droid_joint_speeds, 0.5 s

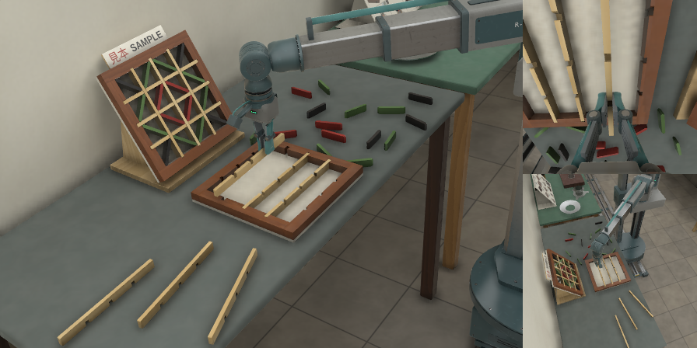R joints 48 86 147 161 -2 -88 -48, 550 -572 74, -4 0 -100, 0 -100 0, 7. Torso joints 646. Camera 1592 309 910, -63 -54 -56, -61 79 -9

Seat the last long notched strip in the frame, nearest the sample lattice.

[0.01, -0.01, -0.004, -0.004, 0.00, 0.01, -0.01, 1.00, 0.000]
